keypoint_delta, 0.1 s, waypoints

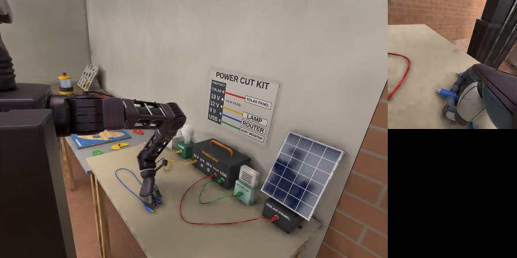R -101 641 734, 50 86 -13, -30 2 -95, 2, tips 15 28 90, 16 47 91, 6 37 58, -8 34 52, -17 34 47. Base. Camera 639, 3 37 93, 100 -8 0

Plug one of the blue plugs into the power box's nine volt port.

R500500500499500496501500504t501506497i501494497m500500498r500500498l500500498 B501500500
